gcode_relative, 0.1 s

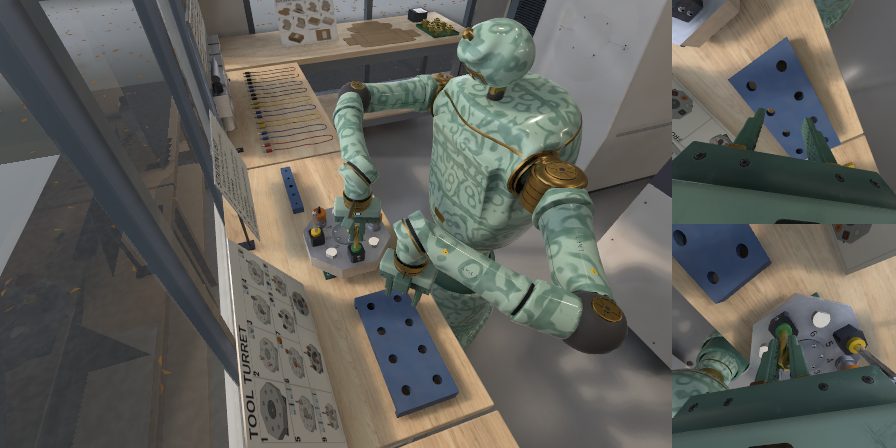R 473 87 965, 0 0 -100, 94 -35 0, 13. L 431 286 959, 1 0 -100, -71 70 -1, 52. Base. Camera 674 628 1621, -18 -66 -73, -96 29 -3

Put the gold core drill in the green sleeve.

T1 G91 G1 X0.3 Y0.8 Z-6.3 A0.0 B0.0 C0.0 S0.0
